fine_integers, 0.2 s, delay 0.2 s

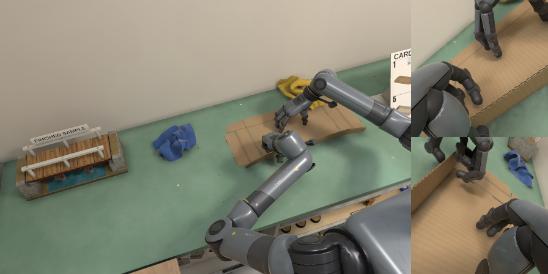R 643 -125 21, -1 1 -100, 18 98 0, 88, tips 17 -6 124, 28 99 125, 6 99 125, -17 99 121. L 550 8 23, 0 -2 -100, -100 7 0, 17, tips 17 -23 108, 26 -68 109, 6 -44 75, -13 -40 67. Camera -50 464 1027, 60 -19 -77, -38 -92 -7
64279,-12531,2127,-2774,-31148,-83,8829,1676,-556,12393,2835,9903,12509,560,9941,12455,-1725,9887,12137,54996,847,2311,21393,-22894,211,1681,1744,-2255,10766,2588,-6787,10881,560,-4386,7503,-1308,-3997,6683

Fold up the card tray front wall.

64277,-12532,2101,-2771,-31149,-83,8829,1691,-552,12396,2825,9897,12511,560,10004,12456,-1698,9852,12099,54996,839,2287,21392,-22894,214,887,1752,-2727,10771,2558,-5976,10882,560,-4394,7525,-1306,-3996,6673
